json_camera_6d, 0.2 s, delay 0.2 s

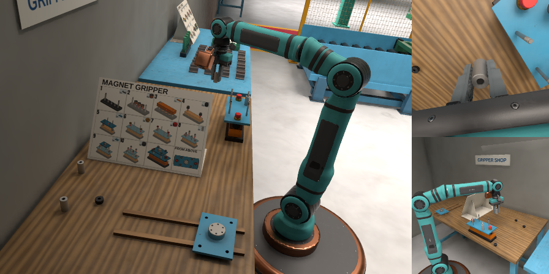R 46 -269 1508, -12 85 52, 86 35 -38, 21. Base. Camera 745, 11 -85 -52
{"arm": {"position": [0.046, -0.269, 1.508], "rotation": [0.504, -0.397, 0.767, 0.856, 0.348, -0.382], "gripper": 0.021}, "base": [0.000, 0.000, 0.000]}

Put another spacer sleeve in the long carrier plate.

{"arm": {"position": [0.125, -0.271, 1.476], "rotation": [0.506, -0.398, 0.765, 0.856, 0.344, -0.386], "gripper": 0.000}, "base": [0.000, 0.000, 0.000]}
